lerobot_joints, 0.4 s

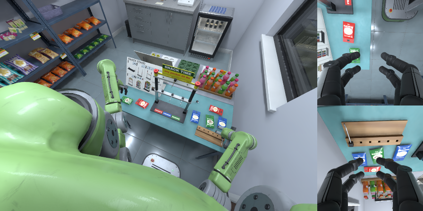R joints 21 -33 54 75 36 -83 -86, 491 -301 163, 48 3 -88, 3 100 5, 28, tips 18 -22 147, 18 22 146, -18 22 147, -18 -22 146. L joints 39 -18 83 44 54 -140 15, 404 463 288, 0 0 -100, -100 0 0, 45, tips 18 31 146, 18 -30 146, -18 -30 146, -18 30 146. Torso joints 835. Base. Camera 94 28 916, 47 21 -86, 40 -92 0
{"right_j1.pos": 21.2, "right_j2.pos": -32.9, "right_j3.pos": 53.8, "right_j4.pos": 75.4, "right_j5.pos": 36.5, "right_j6.pos": -83.3, "right_j7.pos": -86.1, "right_grip.pos": 22, "right_thumb_x.pos": 18.3, "right_thumb_y.pos": -22.2, "right_thumb_z.pos": 146.6, "right_index_x.pos": 18.4, "right_index_y.pos": 21.5, "right_index_z.pos": 146.2, "right_middle_x.pos": -18.4, "right_middle_y.pos": 22.2, "right_middle_z.pos": 146.8, "right_ring_x.pos": -18.4, "right_ring_y.pos": -22.3, "right_ring_z.pos": 146.2, "left_j1.pos": 39.4, "left_j2.pos": -17.6, "left_j3.pos": 83.1, "left_j4.pos": 43.7, "left_j5.pos": 54.3, "left_j6.pos": -140.3, "left_j7.pos": 15.0, "left_grip.pos": 36, "left_thumb_x.pos": 18.5, "left_thumb_y.pos": 31.1, "left_thumb_z.pos": 146.0, "left_index_x.pos": 18.4, "left_index_y.pos": -30.4, "left_index_z.pos": 146.2, "left_middle_x.pos": -18.4, "left_middle_y.pos": -30.2, "left_middle_z.pos": 146.4, "left_ring_x.pos": -18.4, "left_ring_y.pos": 30.0, "left_ring_z.pos": 146.2, "t1.pos": 834.9, "forward.pos": 0.0, "left.pos": 0.0, "turn_left.pos": 0.0}

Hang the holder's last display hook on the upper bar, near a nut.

{"right_j1.pos": 29.6, "right_j2.pos": -23.0, "right_j3.pos": 43.4, "right_j4.pos": 65.4, "right_j5.pos": 38.2, "right_j6.pos": -72.8, "right_j7.pos": -101.3, "right_grip.pos": 22, "right_thumb_x.pos": 18.3, "right_thumb_y.pos": -22.4, "right_thumb_z.pos": 146.4, "right_index_x.pos": 18.4, "right_index_y.pos": 21.8, "right_index_z.pos": 146.3, "right_middle_x.pos": -18.4, "right_middle_y.pos": 22.5, "right_middle_z.pos": 146.8, "right_ring_x.pos": -18.4, "right_ring_y.pos": -22.1, "right_ring_z.pos": 146.1, "left_j1.pos": 39.4, "left_j2.pos": -17.6, "left_j3.pos": 83.1, "left_j4.pos": 43.7, "left_j5.pos": 54.2, "left_j6.pos": -140.3, "left_j7.pos": 15.0, "left_grip.pos": 36, "left_thumb_x.pos": 18.4, "left_thumb_y.pos": 30.9, "left_thumb_z.pos": 146.0, "left_index_x.pos": 18.4, "left_index_y.pos": -30.1, "left_index_z.pos": 146.2, "left_middle_x.pos": -18.4, "left_middle_y.pos": -30.3, "left_middle_z.pos": 146.3, "left_ring_x.pos": -18.4, "left_ring_y.pos": 29.4, "left_ring_z.pos": 146.0, "t1.pos": 834.9, "forward.pos": 0.1, "left.pos": 0.0, "turn_left.pos": 0.0}
